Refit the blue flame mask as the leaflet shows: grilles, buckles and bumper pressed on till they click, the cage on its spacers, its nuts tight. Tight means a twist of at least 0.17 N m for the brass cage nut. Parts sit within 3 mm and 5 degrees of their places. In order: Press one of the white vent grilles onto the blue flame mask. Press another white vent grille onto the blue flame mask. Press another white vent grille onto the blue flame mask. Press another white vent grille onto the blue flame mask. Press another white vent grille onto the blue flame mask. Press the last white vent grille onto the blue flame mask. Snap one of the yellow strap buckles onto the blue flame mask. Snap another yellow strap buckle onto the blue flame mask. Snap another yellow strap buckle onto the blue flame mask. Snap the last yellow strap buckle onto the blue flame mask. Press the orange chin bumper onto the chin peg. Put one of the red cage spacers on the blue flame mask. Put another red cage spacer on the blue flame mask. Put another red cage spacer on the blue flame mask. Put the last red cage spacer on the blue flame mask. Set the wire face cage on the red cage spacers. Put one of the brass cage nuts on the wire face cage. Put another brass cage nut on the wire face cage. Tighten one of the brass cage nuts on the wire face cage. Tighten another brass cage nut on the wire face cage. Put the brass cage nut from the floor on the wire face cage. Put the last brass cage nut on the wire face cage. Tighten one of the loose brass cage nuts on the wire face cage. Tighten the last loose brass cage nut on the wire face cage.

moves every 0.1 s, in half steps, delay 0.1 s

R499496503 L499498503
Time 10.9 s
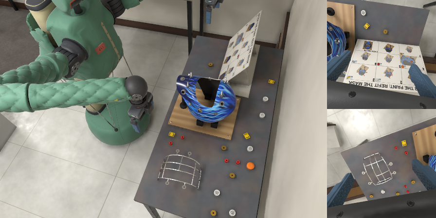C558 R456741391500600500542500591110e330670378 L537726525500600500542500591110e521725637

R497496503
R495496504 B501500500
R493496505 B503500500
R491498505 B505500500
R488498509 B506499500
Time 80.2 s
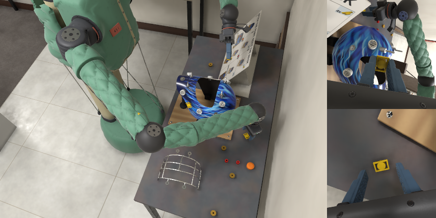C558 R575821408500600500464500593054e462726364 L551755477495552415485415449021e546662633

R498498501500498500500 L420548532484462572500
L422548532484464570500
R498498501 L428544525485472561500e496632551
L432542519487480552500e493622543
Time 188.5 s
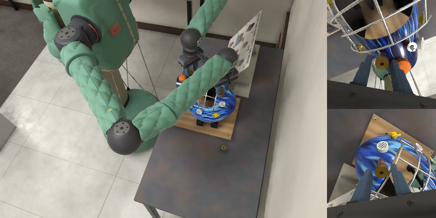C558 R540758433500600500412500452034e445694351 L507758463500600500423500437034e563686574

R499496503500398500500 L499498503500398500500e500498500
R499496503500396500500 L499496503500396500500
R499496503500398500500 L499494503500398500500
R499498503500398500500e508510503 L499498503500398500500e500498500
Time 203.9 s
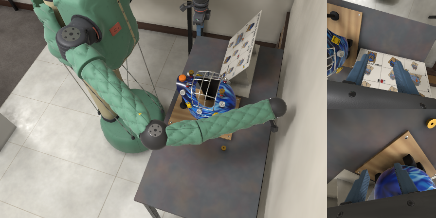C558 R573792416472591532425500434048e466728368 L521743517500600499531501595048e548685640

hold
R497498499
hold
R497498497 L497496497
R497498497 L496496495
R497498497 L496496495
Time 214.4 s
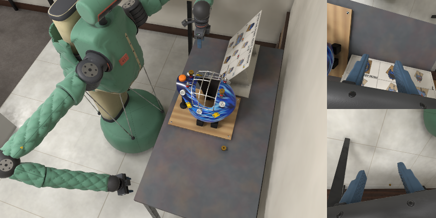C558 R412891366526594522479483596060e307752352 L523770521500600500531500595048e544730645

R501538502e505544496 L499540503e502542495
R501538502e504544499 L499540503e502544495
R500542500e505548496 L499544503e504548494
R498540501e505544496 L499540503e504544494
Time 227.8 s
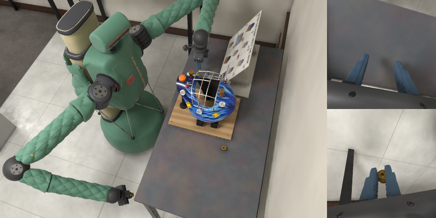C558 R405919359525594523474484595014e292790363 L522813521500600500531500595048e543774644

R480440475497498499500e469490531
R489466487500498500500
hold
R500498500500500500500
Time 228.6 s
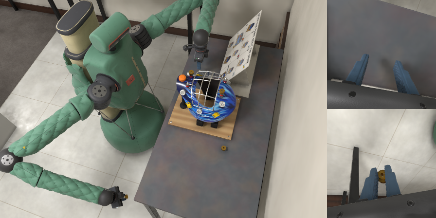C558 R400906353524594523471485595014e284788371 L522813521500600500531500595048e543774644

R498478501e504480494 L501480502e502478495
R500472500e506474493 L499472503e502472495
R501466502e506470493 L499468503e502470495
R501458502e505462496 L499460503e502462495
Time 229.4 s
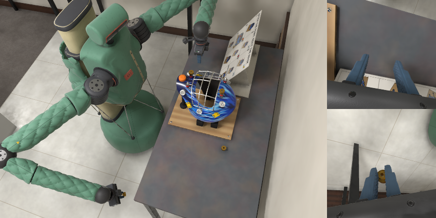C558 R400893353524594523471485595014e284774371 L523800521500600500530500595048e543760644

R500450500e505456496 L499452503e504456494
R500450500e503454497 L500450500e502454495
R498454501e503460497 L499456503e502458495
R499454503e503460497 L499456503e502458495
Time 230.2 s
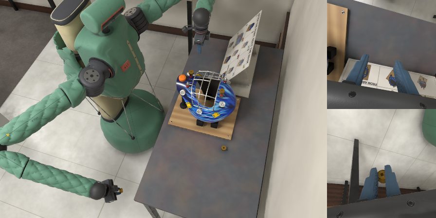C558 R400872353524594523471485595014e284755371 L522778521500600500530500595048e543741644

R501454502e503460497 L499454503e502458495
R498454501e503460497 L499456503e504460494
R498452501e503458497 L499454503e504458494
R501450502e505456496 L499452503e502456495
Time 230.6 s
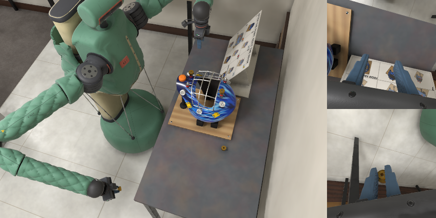C558 R400862353524594523471485595014e284746371 L522769521500600500531500595048e543732644

R501458502e506462493 L499458503e502460495
R499458503e505464496 L501460502e504462494
R498452501e503460497 L501456502e502458495
R498456501e505460496 L499456503e502458495
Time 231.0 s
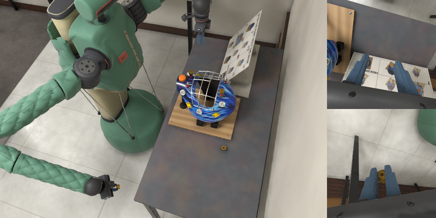C558 R400853353524594523471485595014e284737371 L523760521500600500531500595048e543723644

R499460503e506464493 L497460503e502462495
R501458502e504464494 L499460503e504462494
R501452502e505460496 L499454503e504458494
R499454503e504458494 L500454504e502458495
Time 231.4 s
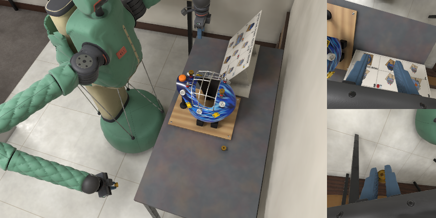C558 R400844353524594523471485595014e284728371 L523751521500600500531500595048e543714644

R499450503e505456496 L500452504e502454495
R498452501e504456494 L499454503e502456495
R498454501e505458496 L499454503e503456492
R501452502e505458496 L499454503e504456494
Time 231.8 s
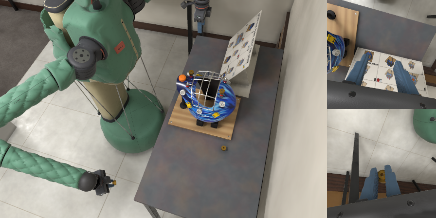C558 R400835353524594523471485595014e284718371 L523741521500600500531500595048e543704644

R501450502e504458494 L499454503e504456494
R499454503e506456493 L499456503e504456494
R499462503e509460490 L499462503e502458495
R499468503e509466490 L499470503e502466495
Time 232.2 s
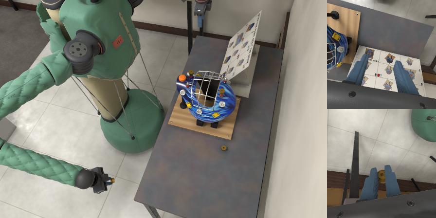C558 R400825353524594523471485595014e284708371 L523732521500600500530500595048e543694644

R499478503e506480493 L500478504e504478494
R499484503e504490494 L500486504e502490495
L499492503
R501494502
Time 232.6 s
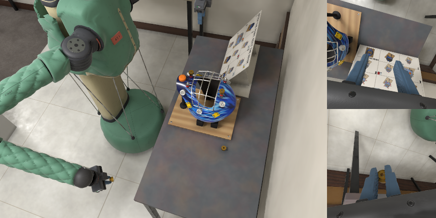C558 R400822353524594523471485595014e284702370 L523728521500600500530500595048e543689645

hold
hold
hold
R512486515503496492500 L487496477497486503492
R527474531509490484500 L474496448493470509500
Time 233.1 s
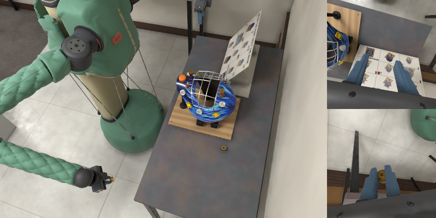C558 R400822353524594523471485595014e284702371 L523728521500600500531500595048e543689645

R542462544514486475500 L461496414489454515500e534480425
R555452550516484468500 L453498394486442520500e535476412
R563446553517484466500 L451500386487436522500e535480406
R564442555517484466500 L452506390490438523500e533490406
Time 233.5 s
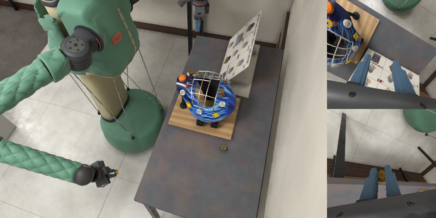C558 R409815361537587533460482590014e283705372 L515728504492599491498509600040e550684630

R566436556516484464500 L454508389489438528500e529494408
R570430555514486463500 L453512387490438530500e527496407
R572428556514486463500 L455514387493438533500e525504403
R574428553514488463500 L455516387496438534500e523506402
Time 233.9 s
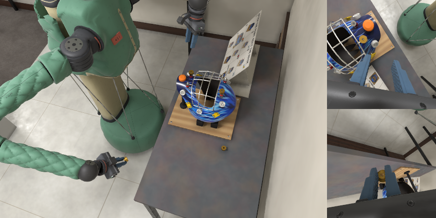C558 R424802372552571548446485582014e282712372 L505731479480596478452509587040e556682611

R575426553512490463500 L457520386496438536500e519510403
R575424551511492466500 L458522390499440537500e515514404
R575424551510492469500 L458522390501440542500e513520405
R573428547508492471500 L458522390502442544500e509520405
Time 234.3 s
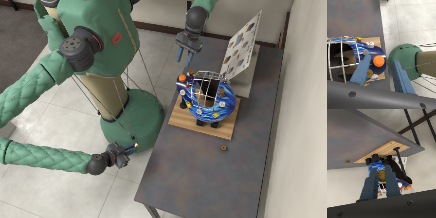C558 R440787383564551558436493577014e286720368 L496735454468589466418492557040e560683590

R573426547508494471500 L458526388505442547500e508526403
R573424545507496474500 L457526392508444548500e505528404
R572424543506498476500 L456526395508448550500e501528406
R570428544505498479500 L458528400508450550500e498532409
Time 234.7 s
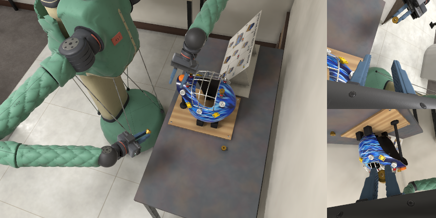C558 R456772392570534563432502573014e295725361 L487741429456577454410460518040e561687570

R559438538504498483500 L461526414509458546500
R548446531503498486500 L464526432508466540500
R531464520503500490500 L474518454506476528500
R518476514 L481512473504484518500
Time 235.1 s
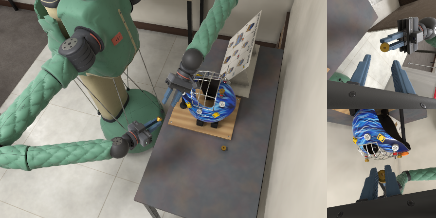C558 R469760400572523566431509572014e306725353 L479748410448565445428432487040e560692554

R507486508 L490506491501492508500
R501492504499500498500
L499496503
hold
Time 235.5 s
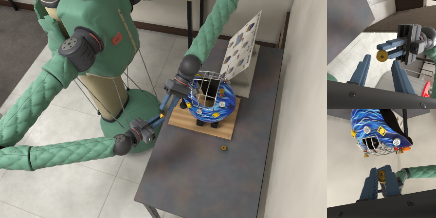C558 R472757401573521566432510572014e308725352 L476750406447562442435426481040e559693550

hold
hold
L492504497
L485512489500498500500
L482514487
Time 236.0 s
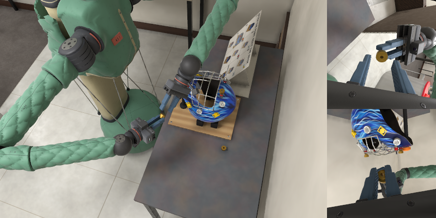C558 R472757401573521566432510572014e308725352 L476750406447562442435426481040e559693549

L485512489
L488508492
R500496504 L492504495
hold
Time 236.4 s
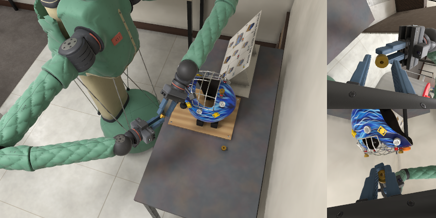C558 R472757401573521566432510572014e308725352 L473754402447562442435426480040e558692544

hold
L499496503500500500460
hold
hold
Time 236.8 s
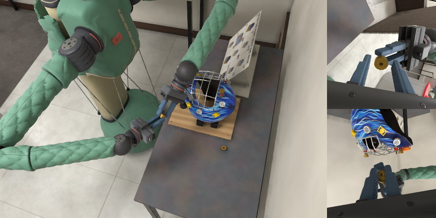C558 R472757401573521566432510572014e308725352 L472754402447562442435426480037e558692544

hold
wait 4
L498496505
hold
hold
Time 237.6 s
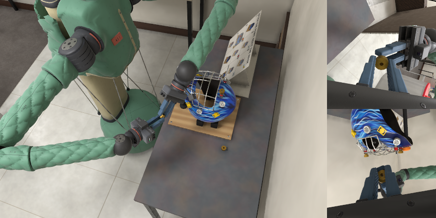C558 R472757401573521566432510572014e308725352 L472754402447562442435426480022e558692544

L499496503
hold
R499498503500500500514
hold
hold
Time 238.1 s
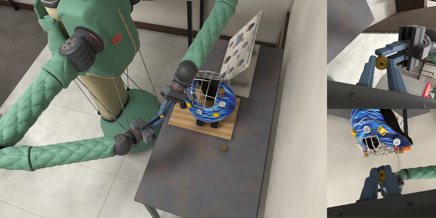C558 R472757401573520566432510572014e308725352 L472754402447562442435426480022e558692544

R499496503
L500494504
R493498498 L507488512
R489506489498500501512 L517480522
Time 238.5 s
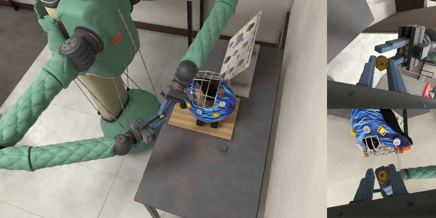C558 R472757401573520566432510572028e308725352 L472754402447562442435426480022e558692544

R489528470496500501500 L535470536508494503500
R496548456490498502508 L550466547520484507500
R525556465474494504500 L563468553536472510500
R554558480460492507500 L570474555549460511500
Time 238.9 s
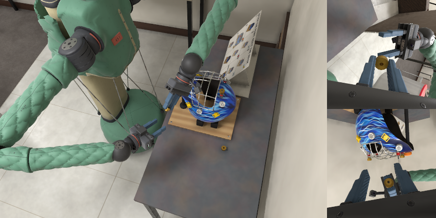C558 R470762396572522565432511572047e307725352 L478749408448563443438426475022e559689553

R571552490453490507500 L577480557554452514500
R572544498452488508500 L578486554552450513500
R571540501452484509500 L576488555550448509500
R568538504455484511500 L576488555549446505500e460406508
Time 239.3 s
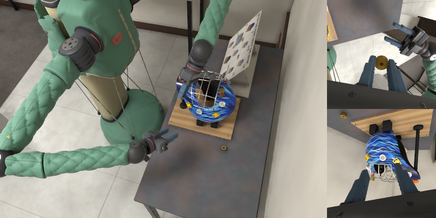C558 R484775391565547559425530559048e326720342 L496745420458579455463440429022e555669562

R570538504455482511500e631466463 L581488555546442504500e473446497
R570538504455480511500e638460469 L580488553543440501500e456418497
R574538502456478512500e647460477 L581492555540438500500
R570538504458478514500e648464485 L577486552539438496500
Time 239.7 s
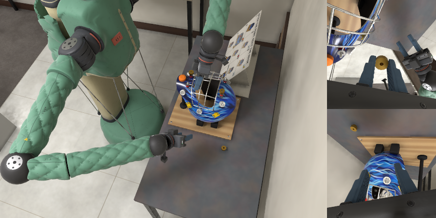C558 R500785392553569549415540535048e352713335 L513743431471591469501468405022e547651567

R570540504459476516500e651462492 L577488552538436492500
R572540503461474517500e659462502 L579490551537434490500
R572540503464472518500e658466511 L579496551532436488500
R570540504464472518500e658470522 L577502552529438485500e479476472
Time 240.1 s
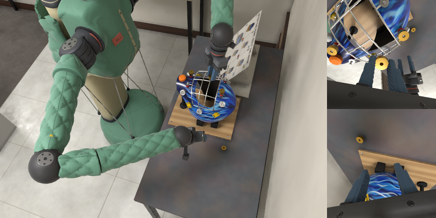C558 R515794392536587534407536507048e383705333 L530741442486598485546493411022e534632565

R570542504465470520500e659476530 L569518547522448485500e514520486
R570542504465470522500e656484540 L555532539515460488500e524532485
R568548504468468523500e655492548 L533536524508478493500e519528478
R559550503472470521500 L510528509503492497500e523532481
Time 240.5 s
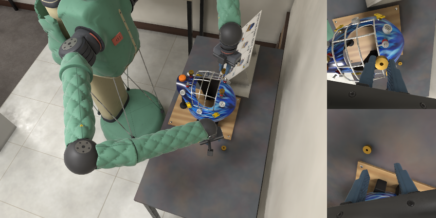C558 R531804392517597516405520478048e415699339 L545745451498600499576501435022e532630564

R548554501477476519500 L497514503e523532487
R534552500486484514500e586544534 L497502503
R518542502492492507500e544564513
R507532502
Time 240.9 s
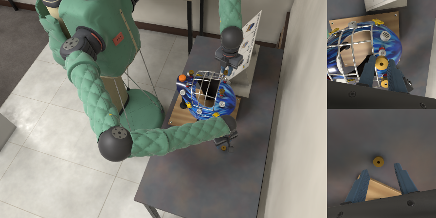C558 R543816391501600502409502459048e438701347 L547750452499600500578501438022e534633563

R501514502
hold
R499496503
hold
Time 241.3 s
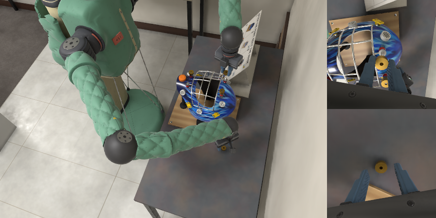C558 R544821392500600500409500458048e440706348 L547750452499600500578500438022e534632564

L499498503
L500508500
L499520498
L500522500
